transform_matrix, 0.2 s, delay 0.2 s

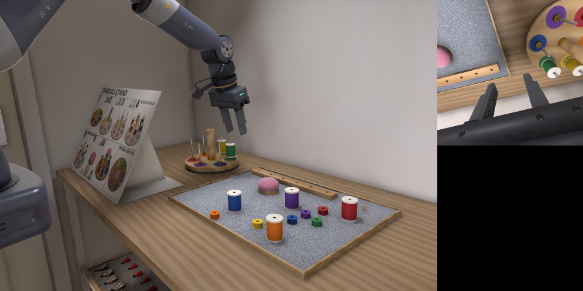R 688 -51 142, 25 -2 -97, 12 99 1, 45. Base. Camera -20 -650 333, 70 67 -25, 68 -73 -5
matrix: -0.960 0.122 0.254 0.688 0.119 0.993 -0.025 -0.051 -0.255 0.007 -0.967 0.142; gripper: 0.045
base: 0.000 0.000 0.000

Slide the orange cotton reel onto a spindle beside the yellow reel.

matrix: -0.939 0.252 0.235 0.636 0.246 0.968 -0.052 -0.123 -0.240 0.009 -0.971 0.133
